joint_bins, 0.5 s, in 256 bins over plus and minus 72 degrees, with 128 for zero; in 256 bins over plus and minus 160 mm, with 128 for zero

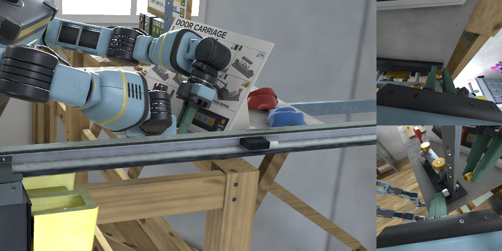R joints 129 44 -119 95 -25 49 -85, 504 -109 31, -15 78 -61, 98 19 0, 0. L joints 110 -6 -66 37 94 -99 -109, 578 -61 51, -30 -35 -89, 47 -86 18, 15. Torso joints 412. Base. Camera 674 -1553 555, -5 95 -31, 99 8 8

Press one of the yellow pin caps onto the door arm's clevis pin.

128 127 128 127 128 129 128 0 128 128 128 128 128 128 128 0 128 128 128 128
